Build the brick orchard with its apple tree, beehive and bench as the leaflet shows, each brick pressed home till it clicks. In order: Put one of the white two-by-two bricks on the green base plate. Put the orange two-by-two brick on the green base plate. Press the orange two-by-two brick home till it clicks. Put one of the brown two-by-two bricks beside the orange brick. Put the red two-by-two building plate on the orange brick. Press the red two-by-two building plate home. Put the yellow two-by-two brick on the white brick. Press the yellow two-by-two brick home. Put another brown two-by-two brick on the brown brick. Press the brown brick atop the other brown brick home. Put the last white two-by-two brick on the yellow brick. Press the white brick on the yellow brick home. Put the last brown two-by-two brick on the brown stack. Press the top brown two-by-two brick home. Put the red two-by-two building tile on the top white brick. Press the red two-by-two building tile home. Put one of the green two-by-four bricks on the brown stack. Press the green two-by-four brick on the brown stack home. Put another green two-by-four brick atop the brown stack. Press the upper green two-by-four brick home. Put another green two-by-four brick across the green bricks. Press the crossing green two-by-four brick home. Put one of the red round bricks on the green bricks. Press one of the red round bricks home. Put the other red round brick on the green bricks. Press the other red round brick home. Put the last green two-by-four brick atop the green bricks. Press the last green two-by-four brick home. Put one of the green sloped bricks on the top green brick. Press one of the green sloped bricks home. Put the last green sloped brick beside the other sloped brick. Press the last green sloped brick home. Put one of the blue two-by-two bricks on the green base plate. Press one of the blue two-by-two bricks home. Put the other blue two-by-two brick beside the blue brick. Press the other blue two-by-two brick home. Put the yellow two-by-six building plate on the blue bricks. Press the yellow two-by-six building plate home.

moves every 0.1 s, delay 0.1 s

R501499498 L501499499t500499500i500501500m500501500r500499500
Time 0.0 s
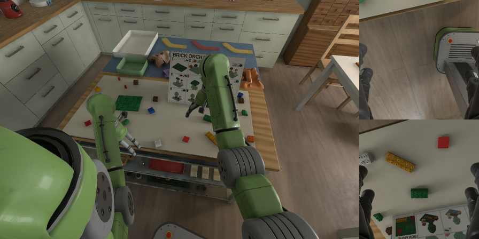C552 R528638363500600500408500538126t518426647i518574647m482574647r482426647e540602292 L437659340500600500592500462126t518574647i518426647m482426647r482574647e457619269 E523551

L503500500500504500500t500494500i500506500m500506500r500494500
L506501502499510500500t500488500i500512500m500512500r500488500
L511502505499520501500t500489500i500512500m500512500r500488500
L516503508498529502500t500491500i500511500m500511500r500489500e501501508
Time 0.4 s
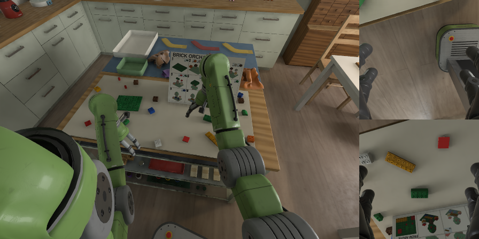C552 R528638363500600500408500538126t518426647i518574647m482574647r482426647e540602292 L439660342499600499585500448110t518563647i518437647m482437647r482563647e457620271 E523551

L519504510498535502500t500494500i500511500m500511500r500489500e502499509
L520504510498537502500t500495500i500511500m500511500r500489500e503498509
L520504510498537503500t500495500i500511500m500511500r500489500e503500508
L520504510499537503500t500493500i500511500m500511500r500489500e504501507
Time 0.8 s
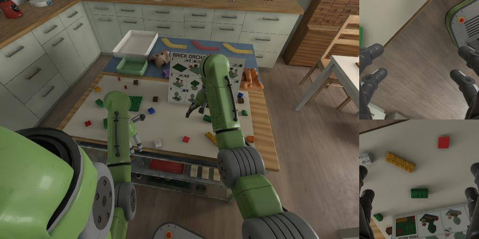C552 R528638363500600500408500538126t518426647i518574647m482574647r482426647e540602291 L447662346494600497548500412090t518555647i518450647m482450647r482550647e459620274 E523551

L521505510499537503500t500492500i500511500m500511500r500489500e504504507
Re500499501 L521505510500538503500t500491500i500512500m500512500r500488500e504509507
L520505510500538503500t500491500i500512500m500512500r500488500
L520505510501537503500t500491500i500506500m500506500r500494500
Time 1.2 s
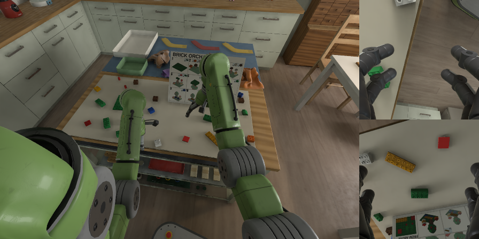C552 R528637363500600500408500538126t518426647i518574647m482574647r482426647e540601291 L455663351488599500494500400065t518545647i518464647m482464647r482536647e460621276 E523551

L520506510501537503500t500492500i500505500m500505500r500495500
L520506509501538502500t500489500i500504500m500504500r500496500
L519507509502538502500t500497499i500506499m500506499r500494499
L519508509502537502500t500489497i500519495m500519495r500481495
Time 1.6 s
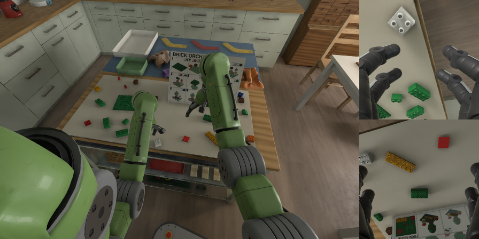C552 R528637363500600500408500538126t518426647i518574647m482574647r482426647e540601291 L463667356487599509442500418049t518534647i518470647m482470647r482530647e462627277 E523551

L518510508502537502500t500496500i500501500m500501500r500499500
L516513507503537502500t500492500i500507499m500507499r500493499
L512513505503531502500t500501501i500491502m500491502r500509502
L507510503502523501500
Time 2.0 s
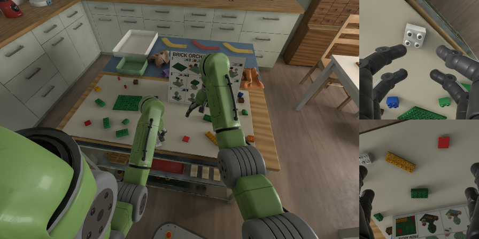C552 R528637363500600500408500538126t518426647i518574647m482574647r482426647e540601291 L470672360491598517410499457035t518527646i518477646m482477646r482523646e463632276 E523551

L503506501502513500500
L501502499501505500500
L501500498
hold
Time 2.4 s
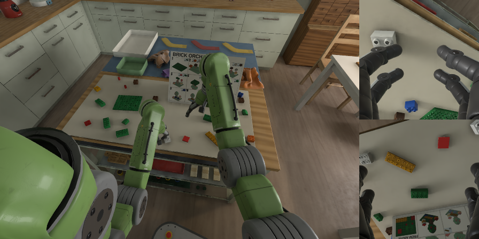C552 R528637363500600500408500538126t518426647i518574647m482574647r482426647e540601291 L471674361493598520405499468044t518530646i518470646m482470646r482530646e463634275 E523551

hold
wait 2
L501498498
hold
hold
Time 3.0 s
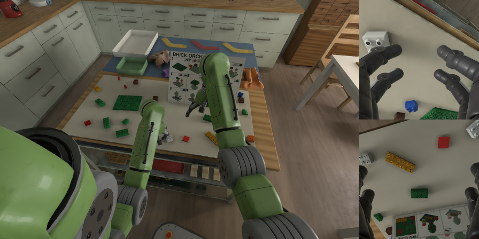C552 R528637363500600500408500538126t518426647i518574647m482574647r482426647e540601291 L471673361493598520405499468044t518530646i518470646m482470646r482530646e463634275 E523551

hold
R505500495501501500500 L504496500
R512501490501503500500 L508493504e503500508
R524504481501506500500e512508482 L517489509500499500500e506499518
R535506473502509499500 L525488514
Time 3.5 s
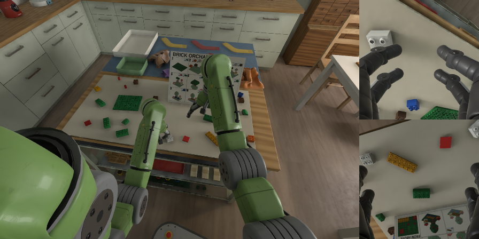C552 R530638361500600501408500540126t518426647i518574647m482574647r482426647e541603289 L473672361493598520405499468044t518530646i518470646m482470646r482530646e463633276 E523551

R544508466502511498500 L528495515500498499500
R549510462502513498500 L526506513
R550510461502513498500 L519509508501498500500
R551510461502514498500 L510509503501499500500
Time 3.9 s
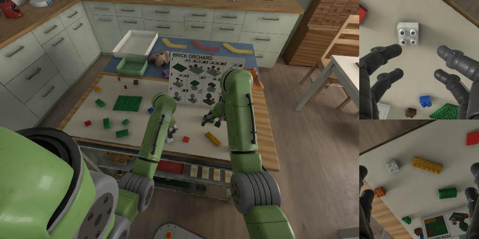C552 R547642349502600504416499554126t518426647i518574647m482574647r482426647e549610275 L483672368493598519406500466044t518530646i518470646m482470646r482530646e467633285 E523551

R551510461502514497500 L503505500
R551511461502514497500
R550511461501513497500 L500499499
R551511461501514497500
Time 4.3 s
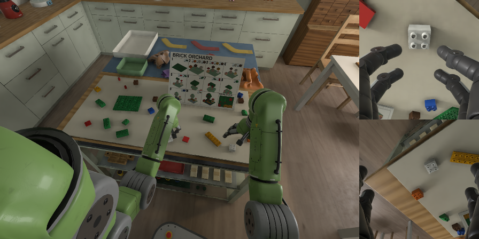C552 R571647331507599508430499571126t518426647i518574647m482574647r482426647e557620256 L485675369493598519406500465044t518530646i518470646m482470646r482530646e468633286 E523551

R552510462501514497500
R552511461501514497500
R551511461501514496500
R550511461501514496500
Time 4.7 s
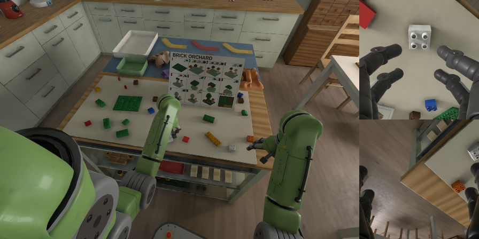C552 R593651315512599509445499583126t518426647i518574647m482574647r482426647e561626245 L485675369493598519406500465044t518530646i518470646m482470646r482530646e468633286 E523551

R549510462501513496500
R546510465500512497500
R536507473500510497500
R524504482500507497500
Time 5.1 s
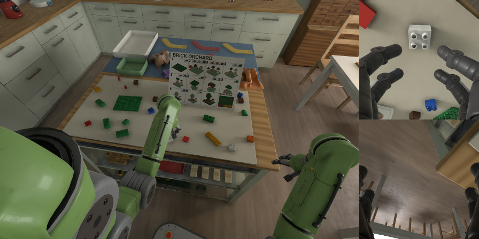C552 R612656301517598508461499592126t518426647i518574647m482574647r482426647e563631240 L485675369493598520406500465044t518530646i518470646m482470646r482530646e468633286 E523551

R512502491
hold
hold
hold
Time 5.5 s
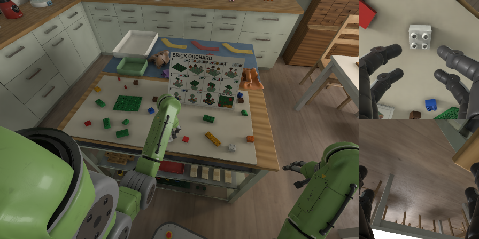C552 R617657298519598507464500593126t518426647i518574647m482574647r482426647e563632239 L485675369493598520406500465044t518530646i518470646m482470646r482530646e467633286 E523551

hold
hold
R499499498 L499500499
hold
hold
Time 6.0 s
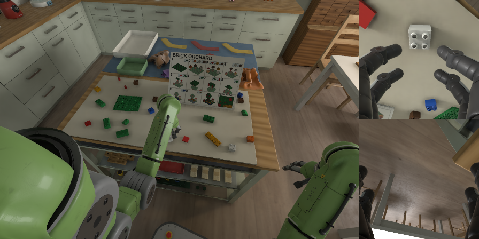C552 R617656297520598507464500593126t518426647i518574647m482574647r482426647e563632239 L485675369493598520406500465044t518530646i518470646m482470646r482530646e467633286 E523551

hold
L499508500
L499516501500499500500
L499519500
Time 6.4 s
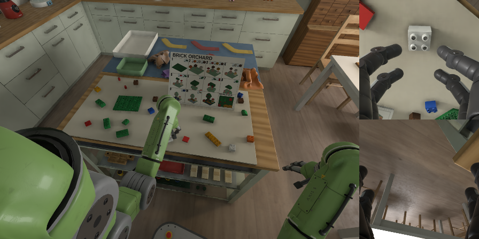C552 R617656297520598507464500593126t518426647i518574647m482574647r482426647e563632239 L485678370493598519407500464044t518530646i518470646m482470646r482530646e467634286 E523551

L499516499
L499509499
hold
hold
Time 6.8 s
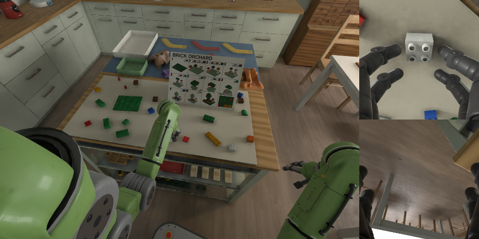C552 R617656297520598507464500593126t518426647i518574647m482574647r482426647e563632239 L485683370492598519407500464044t518530646i518470646m482470646r482530646e467635285 E523551

Lt500498500i500503500m500503500r500497500
Lt500492500i500508500m500508500r500492500
Lt500489500i500512500m500512500r500488500
Lt500489500i500512500m500512500r500488500
Lt500498500i500504499m500504499r500496499
